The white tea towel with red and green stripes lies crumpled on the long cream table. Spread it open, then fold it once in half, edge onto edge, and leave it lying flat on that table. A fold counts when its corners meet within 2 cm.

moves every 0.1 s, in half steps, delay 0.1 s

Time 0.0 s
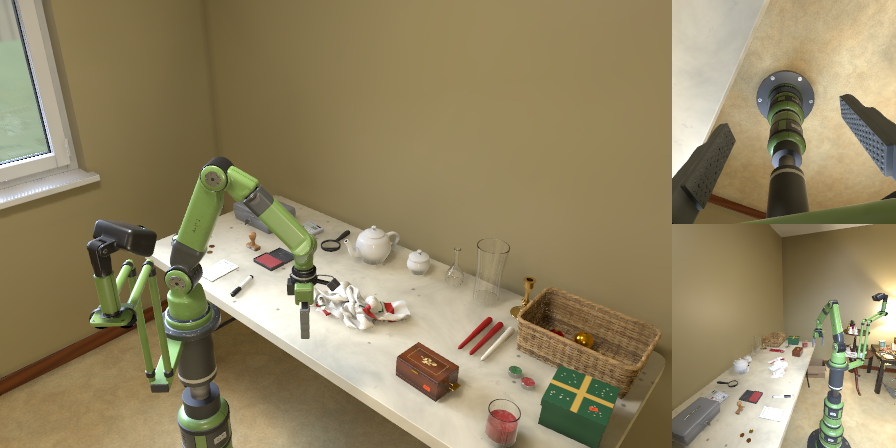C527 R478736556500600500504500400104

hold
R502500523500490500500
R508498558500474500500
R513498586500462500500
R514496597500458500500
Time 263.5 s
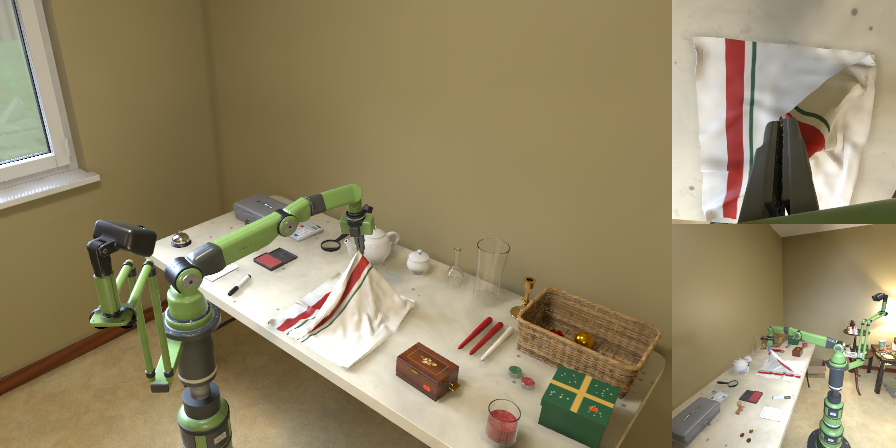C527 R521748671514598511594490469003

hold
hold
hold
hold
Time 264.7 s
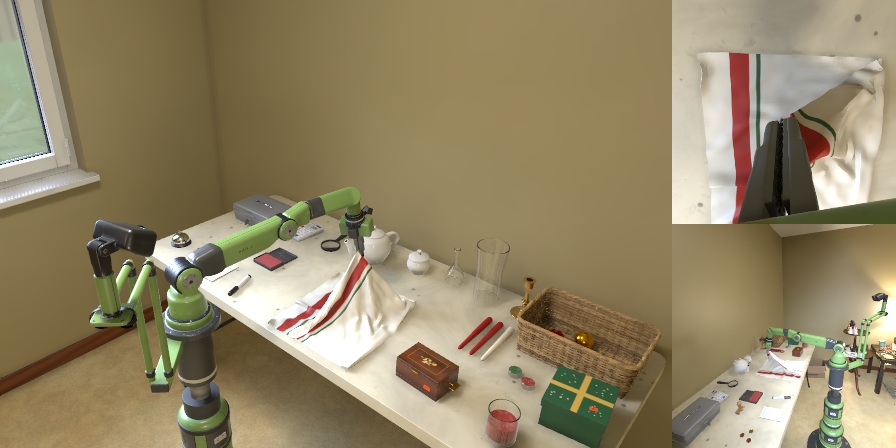C527 R521753679519597516591489460003

R495560575523526491500
R492560570522524493500
R488562563520520495500
R485562556519518497500
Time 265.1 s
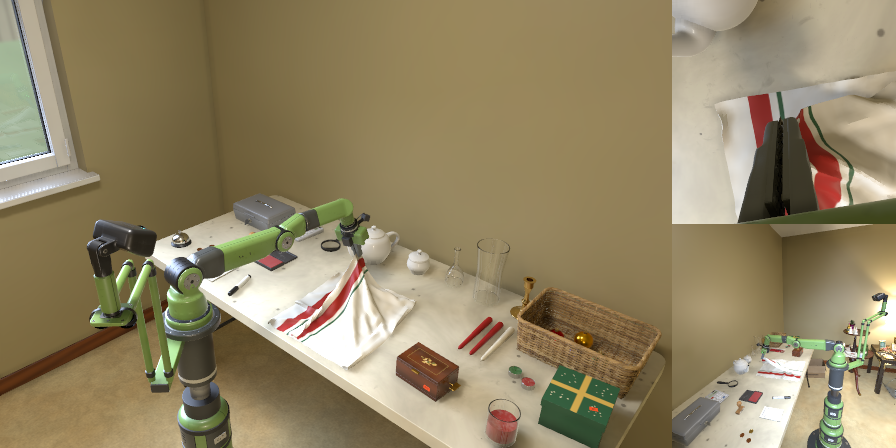C527 R520765693527593526582492443003

R485558548517514498500
R485556542515510498500
R484554537513508497500
R485552533511508497500
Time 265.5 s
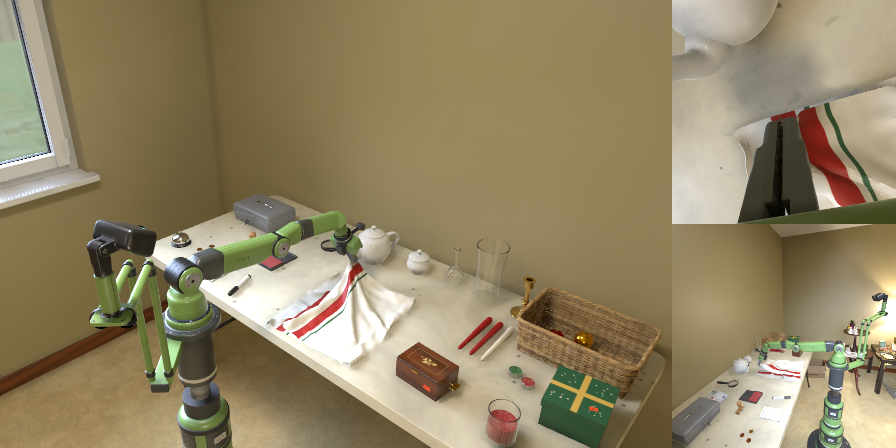C527 R516777702531589533576497435003

R491532520509504498500
R496514507
hold
R500500500
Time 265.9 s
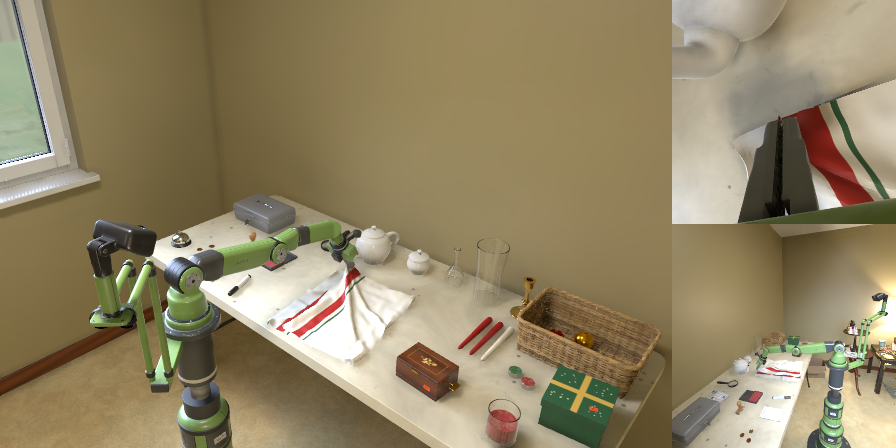C527 R515783705533587537575500433003

hold
hold
hold
hold
R496512509503498497500
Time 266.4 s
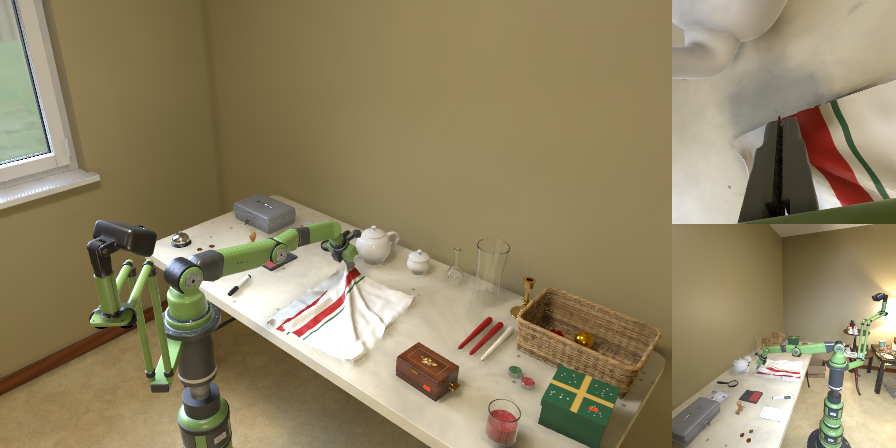C527 R515783705533587537575500434003

R492524516508496492500
R486530521511494490500
R484524521513494491500
R483522516513494491500
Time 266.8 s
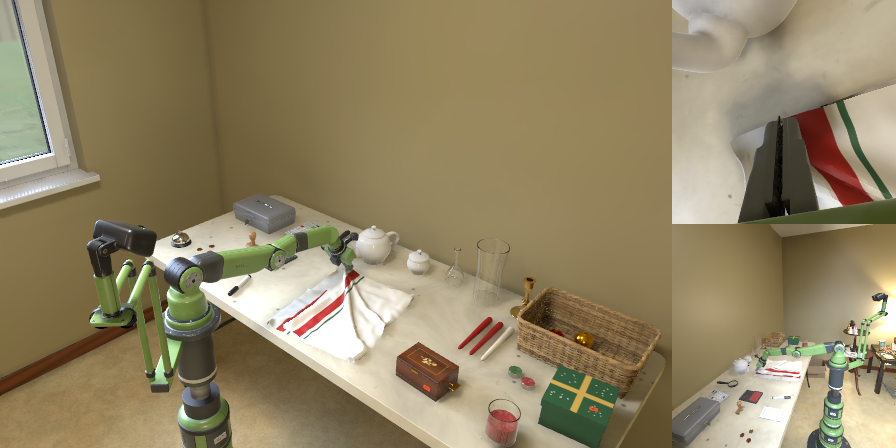C527 R513788709535584542577500436003

R485522511511496490500
R486520507511496490500
R486520505510498492500
R484514504508498492510
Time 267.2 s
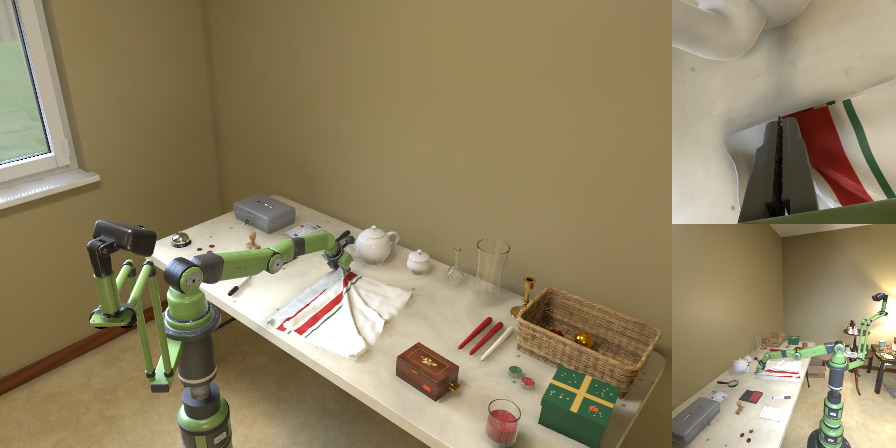C527 R511792712536581546579500438003

R481506503
R479502501505500495519
R478498498
R478500496505500497515
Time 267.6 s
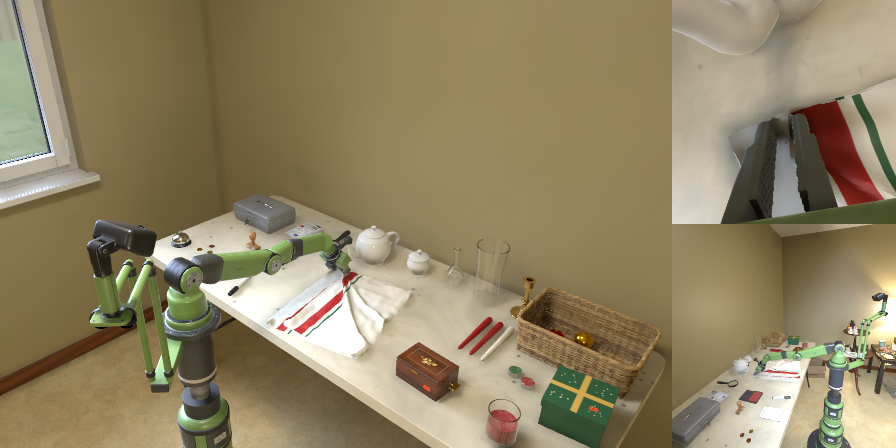C527 R509792714537581546579499439021

R478500496
R481502495
R484502492
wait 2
R483474487505500497500
R479446478500500500528
